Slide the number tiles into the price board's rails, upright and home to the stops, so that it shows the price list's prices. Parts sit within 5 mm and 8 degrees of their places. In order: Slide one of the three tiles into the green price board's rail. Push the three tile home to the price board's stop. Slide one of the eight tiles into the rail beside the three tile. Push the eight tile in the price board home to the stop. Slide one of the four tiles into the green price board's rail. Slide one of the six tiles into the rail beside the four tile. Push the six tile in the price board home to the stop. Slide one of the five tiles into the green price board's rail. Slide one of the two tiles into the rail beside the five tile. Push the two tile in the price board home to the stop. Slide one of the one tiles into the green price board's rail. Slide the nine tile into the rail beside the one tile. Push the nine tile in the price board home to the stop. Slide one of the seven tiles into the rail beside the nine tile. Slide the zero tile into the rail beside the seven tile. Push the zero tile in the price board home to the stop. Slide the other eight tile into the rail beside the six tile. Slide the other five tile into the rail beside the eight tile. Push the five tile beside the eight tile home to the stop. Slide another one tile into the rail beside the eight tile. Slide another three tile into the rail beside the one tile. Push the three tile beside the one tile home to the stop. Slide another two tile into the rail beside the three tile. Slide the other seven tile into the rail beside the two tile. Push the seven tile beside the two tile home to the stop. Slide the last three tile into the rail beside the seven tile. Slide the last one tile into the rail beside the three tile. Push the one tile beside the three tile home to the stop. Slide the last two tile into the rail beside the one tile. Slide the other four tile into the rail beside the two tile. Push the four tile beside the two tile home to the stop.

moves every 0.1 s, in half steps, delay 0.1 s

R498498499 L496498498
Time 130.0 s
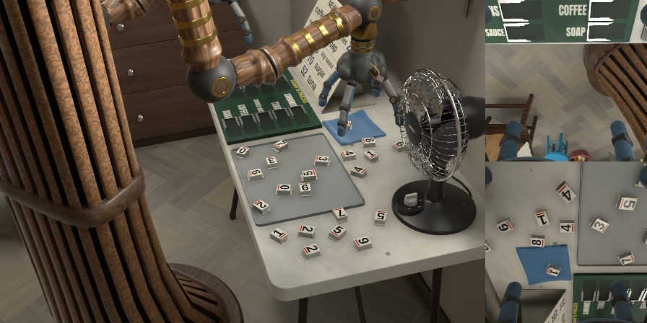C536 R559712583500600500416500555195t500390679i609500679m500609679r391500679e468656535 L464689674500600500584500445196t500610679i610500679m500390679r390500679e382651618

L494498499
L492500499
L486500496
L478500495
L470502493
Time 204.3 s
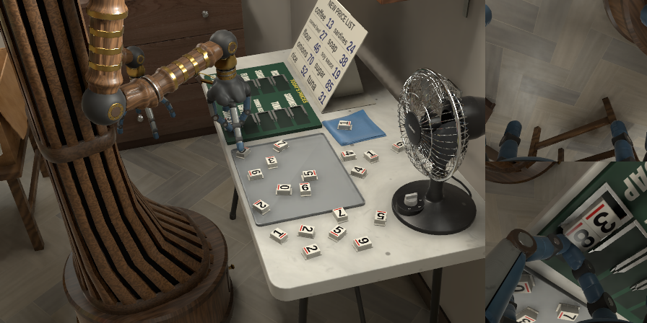C536 R470754639501600500598500521000t500493676i620500676m500507675r371500671e396685565 L377807740500600500544500410196t500610679i610500679m500390679r390500679e326679671

R499500506i521500486r487500490
R499500506i517500488
R498500504i506500495r495500496
R498498504i505500496r495500496
hold
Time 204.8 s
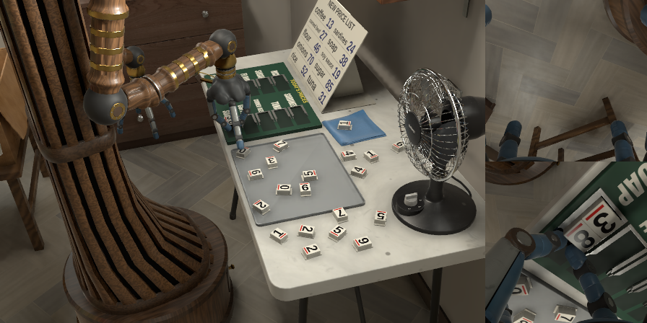C536 R469754641500600500598500521004t500488679i640500663m500512679r359500662e397685566 L377807740500600500544500410196t500610679i610500679m500390679r390500679e326679671

R500500500i505500496r496500496
hold
Rr498500498
hold
R500496496t500499500
R501492494
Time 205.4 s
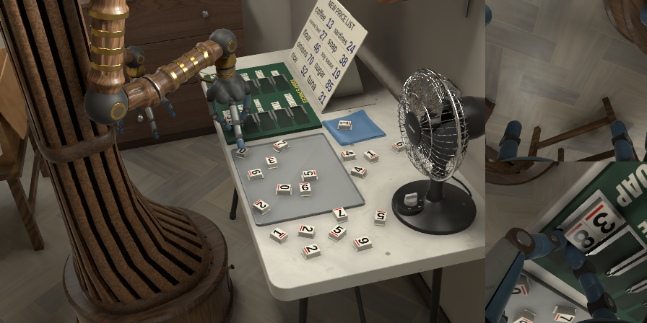C536 R469754642501600500598500521004t500488679i644500659m500512679r354500657e397685566 L377807740500600500544500410196t500610679i610500679m500390679r390500679e326679671

R501488494
R500484496
R501484498
R501488498
hold
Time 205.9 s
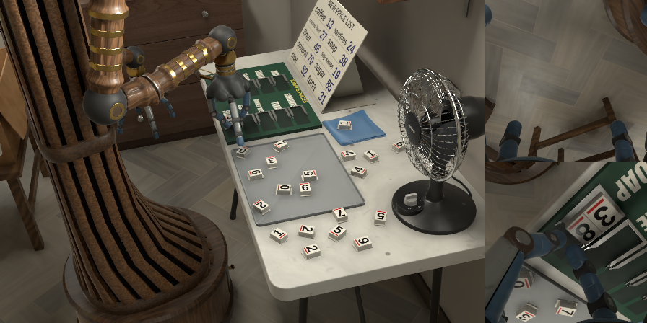C536 R469751641501600500598499521005t500487679i644500659m500512679r354500657e397685566 L377807740500600500544500410196t500610679i610500679m500390679r390500679e326679671

hold
hold
R501490498t500495500m500506500
R504482495500496500500t500489500m500512500
R520480489500488500500t500486500m500516500
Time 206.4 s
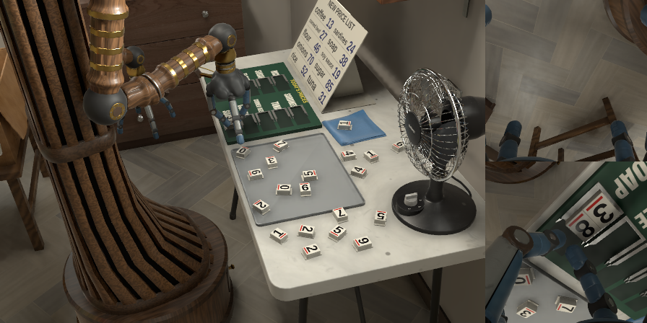C536 R470748640501600500598499522014t500482679i644500659m500516678r354500657e397685566 L377807740500600500544500410196t500610679i610500679m500390679r390500679e326679671

R537482481500482500500
R550484476499476502500
R560486472499470502500
R568490469500466500500
R569492467500464500500
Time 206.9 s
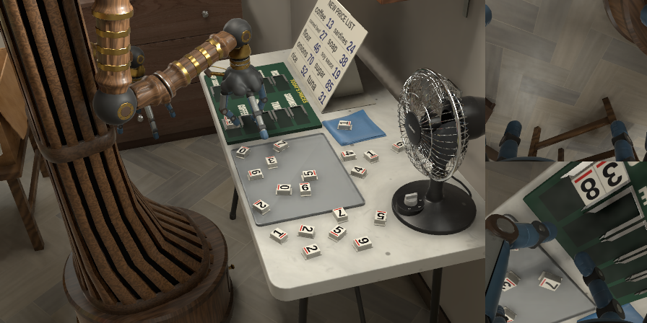C536 R484744634500600500589500546036t500472679i644500659m500528679r354500657e404687568 L377807740500600500544500410196t500610679i610500679m500390679r390500679e326679671

R570494465500466500500
R568496465500466500500
R568498465499464497500
R568500465499464497500
R568500465500466500500
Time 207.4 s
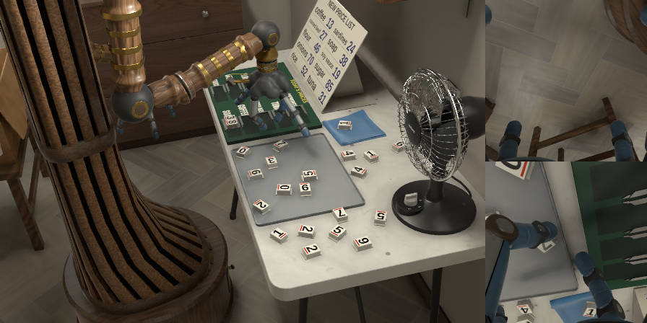C536 R502744626500600500570500572037t500472679i644500659m500528679r354500657e412689572 L378807740500600500544500410196t500610679i610500679m500390679r390500679e326679671

R567500466500466500500
R567502468499466497500
R569502467499466497500
R567502466499466497500
R564504465499464497500
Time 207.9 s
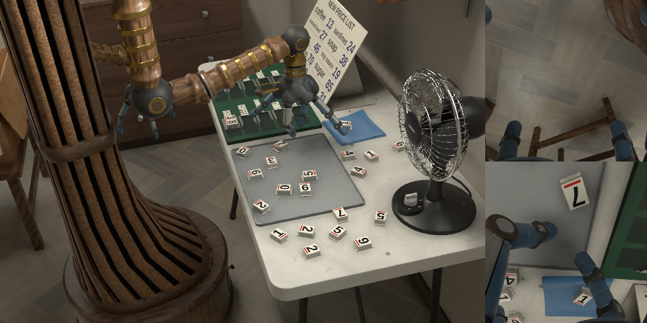C536 R523745616500600500539500592037t500472679i644500659m500528679r354500657e427689579 L378807740500600500544500410196t500610679i610500679m500390679r390500679e326679671

R564506465500464500500
R565508467500466500500
R567508466499466497500
R567510466499466497500
R567512468499466497500
